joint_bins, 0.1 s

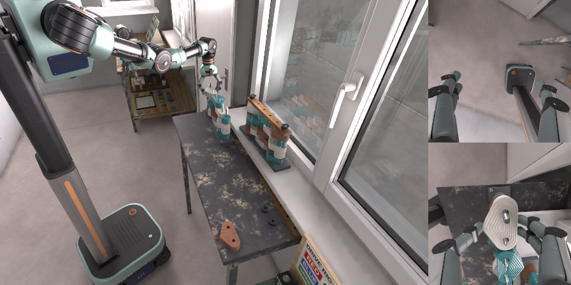R joints 53 -14 36 -10 -88 34, 660 -98 167, 4 -2 -100, 92 -38 5, 53, tips 0 -35 145, 12 35 146, -12 35 147. L joints 5 23 112 25 -115 99, 424 327 176, 0 0 -100, 0 -100 0, 126, tips 0 75 145, 12 -74 147, -12 -74 147. Torso joints 945. Base. Camera -112 -1030 782, 51 59 -62, 76 -65 0

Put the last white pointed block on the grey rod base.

128 128 128 128 128 128 116 128 127 128 128 130 128 128 130 128 128 128 128 128 128 128 255 128 128 128 128 128 128 128 128 128 128 128 128 128
